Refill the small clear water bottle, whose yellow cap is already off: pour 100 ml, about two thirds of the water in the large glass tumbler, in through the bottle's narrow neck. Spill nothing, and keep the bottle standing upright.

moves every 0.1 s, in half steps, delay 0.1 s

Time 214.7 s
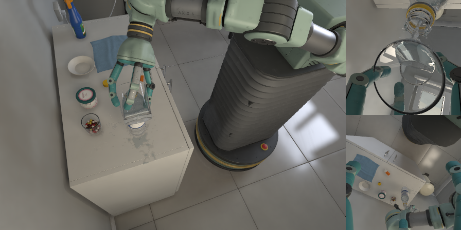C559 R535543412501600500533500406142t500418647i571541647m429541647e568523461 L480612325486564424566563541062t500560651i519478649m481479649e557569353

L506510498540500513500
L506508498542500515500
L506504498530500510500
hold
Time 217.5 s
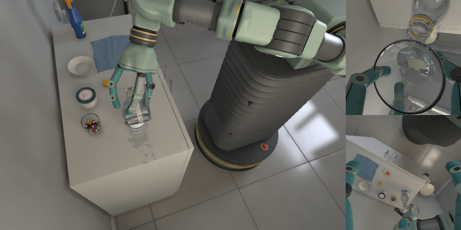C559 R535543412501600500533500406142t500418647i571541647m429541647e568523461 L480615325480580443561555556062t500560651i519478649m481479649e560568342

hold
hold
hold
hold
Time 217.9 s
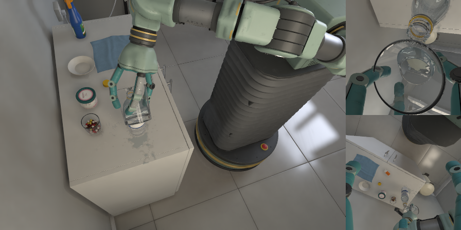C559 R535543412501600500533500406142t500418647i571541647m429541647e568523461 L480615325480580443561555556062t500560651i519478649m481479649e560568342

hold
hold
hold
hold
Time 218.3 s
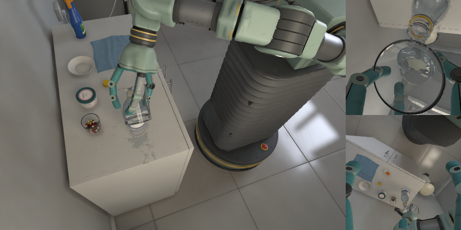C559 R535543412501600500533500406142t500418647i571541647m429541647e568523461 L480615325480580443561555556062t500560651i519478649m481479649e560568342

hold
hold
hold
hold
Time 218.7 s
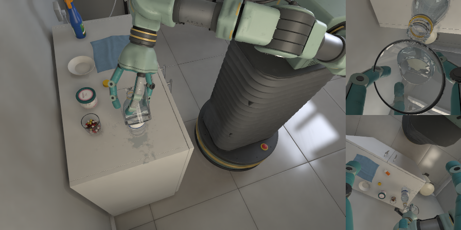C559 R535543412501600500533500406142t500418647i571541647m429541647e568523461 L480615325480580443561555556062t500560651i519478649m481479649e560568342

hold
L506496492502498502500
L508494480504496504500
L509494466510492508500
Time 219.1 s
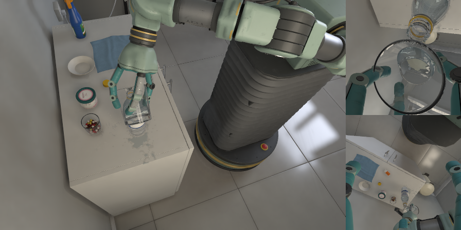C559 R535543412501600500533500406142t500418647i571541647m429541647e568523461 L480615325480580443561556556062t500560651i519478649m481479649e560568342

L507494458516486512500
L503498454522482516500
L497502456526476520500
L493506460528474522500
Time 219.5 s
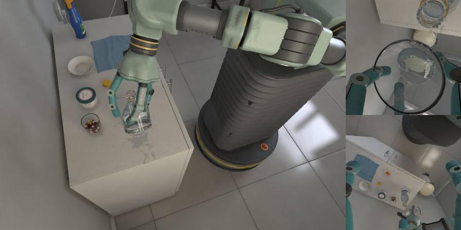C559 R535543412501600500533500406142t500418647i571541647m429541647e568523461 L480615319479583448553554565062t500560651i519478649m481479649e562569336

L489508464528474522500
L486512468528474522500
L484516470528474524500
L482522474530474524500
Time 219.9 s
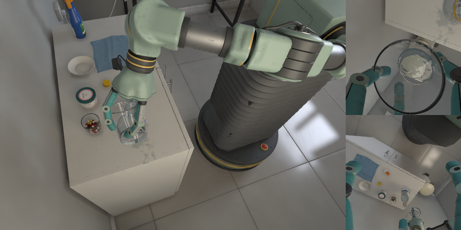C559 R535543412501600500533500406142t500418647i571541647m429541647e568523461 L478618312475588459535547581062t500560651i519478649m481479649e563573331

L478528476530474524500
L474534480528474524500
L472540484528474524500
L472550488528474524500
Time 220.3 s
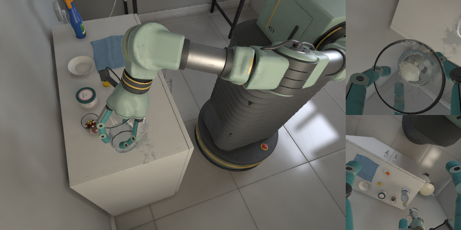C559 R535543412500600500533500406142t500418647i571541647m429541647e568523461 L473623307468590471514535593062t500560651i519478649m481479649e563579327

L470560490530474524500
L470574492530474522500
L472588494528474522500
L474602500522480520500
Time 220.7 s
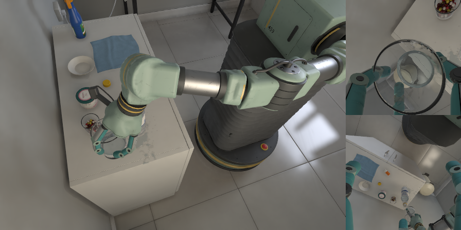C559 R535543412500600500533500406142t500418647i571541647m429541647e568523461 L467634305459589481495519598062t500560651i519478649m481479649e561589324

L476606504518484516500
L484594508
L492576508506496506500
L498556508
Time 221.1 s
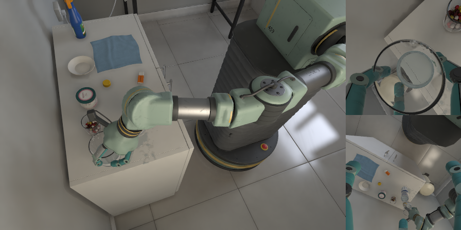C559 R535543411500600500533500406142t500418647i571541647m429541647e568523461 L462653305452587487483506598062t500560651i519478649m481479649e560601323

L502542506
L506532506500500500500
L506522504
L506514504
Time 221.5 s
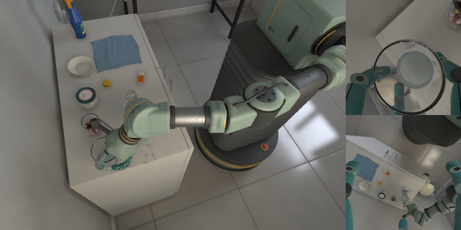C559 R535543412500600500533500406142t500418647i571541647m429541647e568523461 L461662305451586487482505598062t500560651i519478649m481479649e560607323

hold
hold
hold
hold
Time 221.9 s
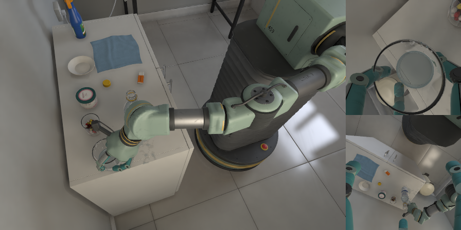C559 R535543412501600500533500406142t500418647i571541647m429541647e568523461 L461665306451586487482505598062t500560651i519478649m481479649e560609324

hold
L508494504
hold
hold
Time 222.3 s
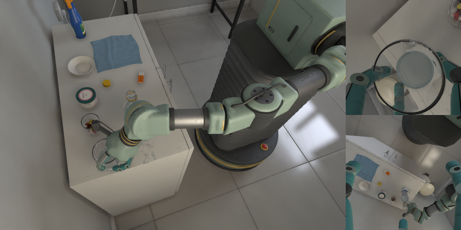C559 R535543412501600500533500406142t500418647i571541647m429541647e568523461 L461665306452586487482505598062t500559651i520478649m481479649e560609324

hold
hold
Lt500513497i515491500m485491500
Lt500519496m485491501
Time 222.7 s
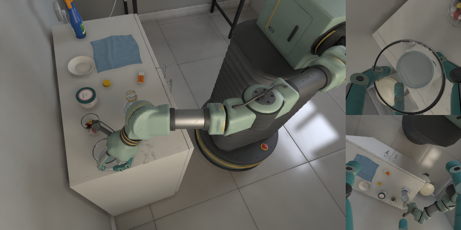C559 R535543412501600500533500406142t500418647i571541647m429541647e568523461 L461665306452586487482505598062t500560651i519478649m481479649e560608323

Lt500529491i515494500m484493500
L504498502t500523491i514498498m486496498
Lt500515494i509503498m491502498
Li505504498m495504498
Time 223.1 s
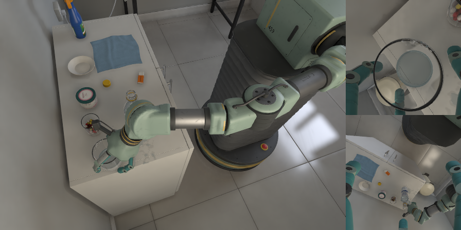C559 R535543412500600500533500406142t500418647i571541647m429541647e568523461 L461664306451586487482505598103t500587644i536471649m464472649e560608323

Lt500504499i501504499m499504499
Lt500505498
L506496504t500504498i500501499
Lt500501499i500501499
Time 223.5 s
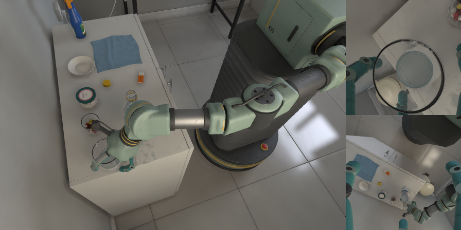C559 R535543412501600500533500406142t500418647i571541647m429541647e568523461 L461664306451586487482505598110t500595640i541476647m460476647e560609323

hold
Lt500498501
hold
L504494502
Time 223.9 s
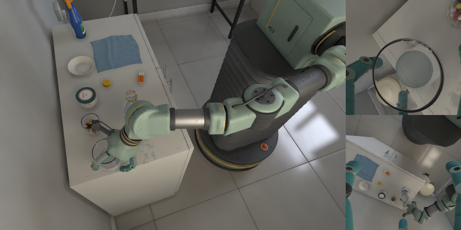C559 R535543412501600500533500406142t500418647i571541647m429541647e568523461 L461664306451586487482505598110t500596640i540477646m460476647e560608323

L504486500
L504472498
L506446496
L510420498
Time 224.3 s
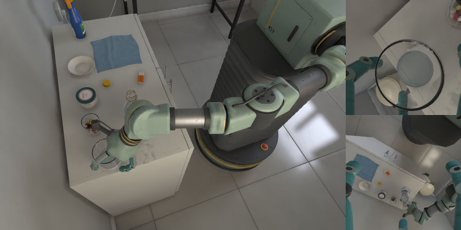C559 R535543412501600500533500406142t500418647i571541647m429541647e568523461 L461663305451586487482505598110t500595640i540477646m460476647e560608323

L516398500
L524388502
L534392505e522444474
L540404507e528454468
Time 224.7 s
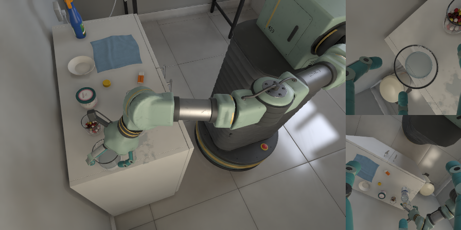C559 R535543412501600500533500406142t500418647i571541647m429541647e568523461 L462648305451586487482505598110t500595640i540477646m460476647e562598321

L536430507
L528454502
L518476502
L510488502
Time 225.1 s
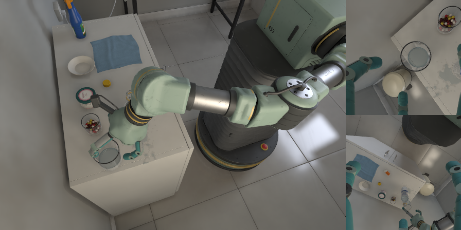C559 R535543412500600500533500406142t500418647i571541647m429541647e568523461 L468634305451586487482505598110t500595640i540477646m460476647e567591315

hold
hold
hold
hold
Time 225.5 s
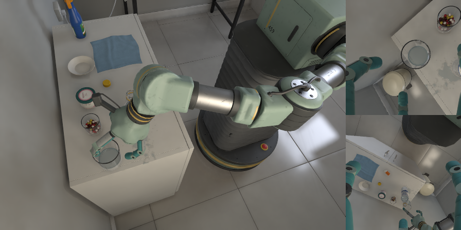C559 R535543412501600500533500406142t500418647i571541647m429541647e568523461 L469633305451586487482505598110t500595640i540477646m460476647e568590314

hold
L500498502
hold
hold
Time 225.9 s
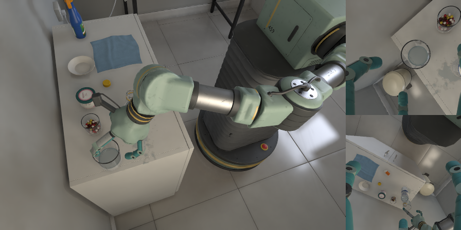C559 R535543412500600500533500406142t500418647i571541647m429541647e568523461 L469633305451586487482505598110t500595640i540477646m460476647e568590314

hold
hold
hold
hold
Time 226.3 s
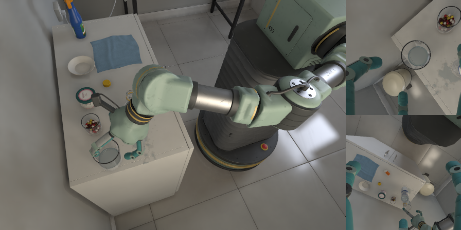C559 R535543412500600500533500406142t500418647i571541647m429541647e568523461 L469633305451586487482505598110t500595640i540477646m460476647e568590314

hold
hold
hold
hold
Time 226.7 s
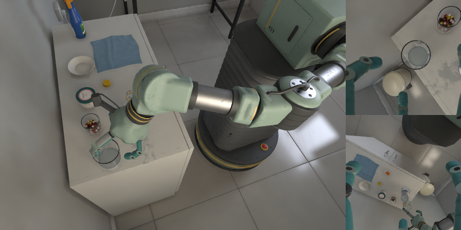C559 R535543412500600500533500406142t500418647i571541647m429541647e568523461 L469633305451586487482505598110t500595640i540477646m460476647e568590314

hold
hold
hold
hold
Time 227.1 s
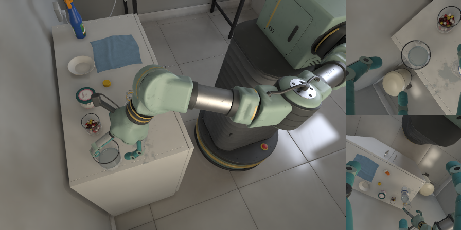C559 R535543412501600500533500406142t500418647i571541647m429541647e568523461 L469633305451586487482505598110t500595640i540477646m460476647e568590314

hold
hold
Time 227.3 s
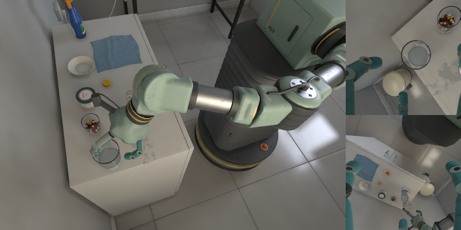C559 R535543412501600500533500406142t500418647i571541647m429541647e568523461 L469633305451586487482505598110t500595640i540477646m460476647e568590314

L502496504
done
